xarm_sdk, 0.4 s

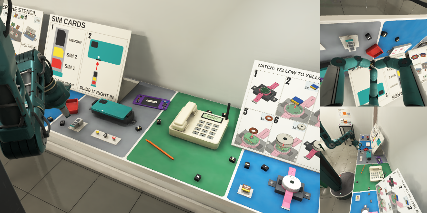R 444 112 99, 59 19 -79, 52 65 55, 14, tips 0 -18 137, 10 6 136, -14 8 137. Base. Camera -323 -385 734, 78 14 -61, 18 -98 0
arm.set_servo_cartesian([443.7, 111.7, 99.0, 144.9, 16.4, 130.2])
arm.set_gripper_position(79)
arm.move_thumb(0.0, -17.5, 136.7)
arm.move_index(10.4, 6.0, 136.1)
arm.move_middle(-13.9, 8.0, 136.6)
base.move(0.0, 0.0, 0.0)

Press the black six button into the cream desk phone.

arm.set_servo_cartesian([435.8, 73.3, 98.4, 174.1, 19.1, 175.0])
arm.set_gripper_position(1)
arm.move_thumb(0.0, -10.6, 132.7)
arm.move_index(7.5, 3.1, 133.8)
arm.move_middle(-5.8, 0.0, 129.6)
